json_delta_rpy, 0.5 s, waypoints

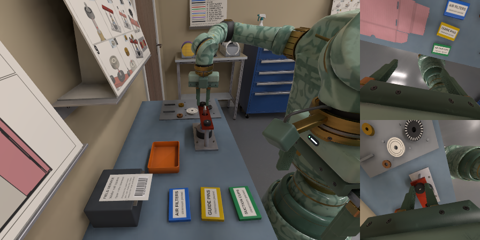R 446 -195 122, 0 0 -100, -99 17 0, 24. L 346 272 188, 0 0 -100, 0 -100 0, 110. Base. Camera 531 438 434, 2 -85 -53, -100 1 -4

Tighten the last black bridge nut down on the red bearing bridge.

{"right": {"position": {"x": -0.2, "y": -0.5, "z": -0.6}, "rotation": {"roll": 0.0, "pitch": 0.0, "yaw": -67.1}, "grip": 0.17}, "left": {"position": {"x": -0.1, "y": -0.4, "z": 0.1}}}
